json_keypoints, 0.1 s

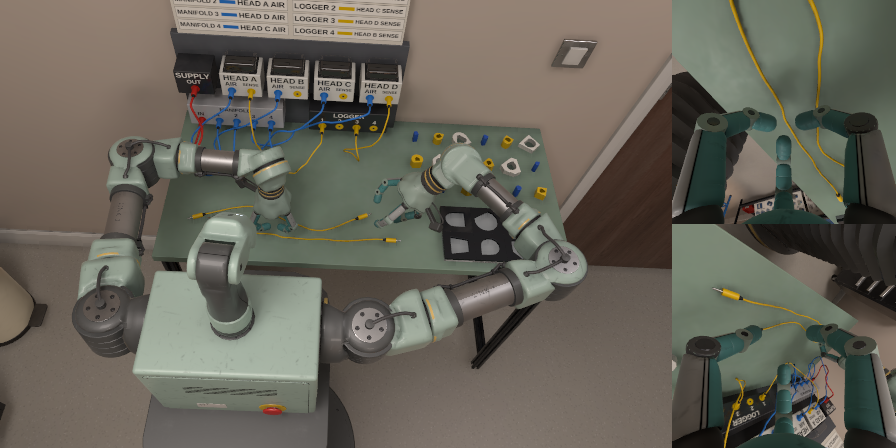R 405 -283 1000, 0 55 -84, 0 84 55, 58, tips 0 -37 146, 32 18 146, -32 18 146. L 417 -16 906, 0 0 -100, 100 0 0, 23, tips 0 22 133, 16 -9 133, -15 -9 133. Base. Camera -284 -134 2035, 53 -3 -85, 2 -100 5
{"right": {"points": [404.9, -348.4, 1100.7, 405.2, -315.3, 979.0, 405.2, -250.1, 1021.7], "thumb": [0.0, -37.0, 146.4], "index": [32.2, 18.3, 146.2], "middle": [-32.0, 18.4, 146.1]}, "left": {"points": [417.4, -16.0, 1026.0, 438.8, -16.1, 906.0, 395.9, -16.0, 906.0], "thumb": [0.0, 22.4, 133.0], "index": [15.6, -8.8, 132.9], "middle": [-15.4, -9.3, 132.8]}, "base": [0.0, 0.0, 0.000]}

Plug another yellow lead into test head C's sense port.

{"right": {"points": [404.9, -348.4, 1100.8, 405.1, -315.5, 978.9, 405.2, -249.9, 1021.8], "thumb": [0.0, -37.2, 146.4], "index": [32.5, 18.4, 146.3], "middle": [-32.2, 18.7, 146.1]}, "left": {"points": [417.4, -16.0, 1025.9, 436.4, -16.0, 905.9, 398.1, -16.0, 905.9], "thumb": [0.0, 19.4, 133.0], "index": [14.6, -8.8, 132.9], "middle": [-15.4, -8.3, 132.8]}, "base": [0.1, 0.0, 0.000]}
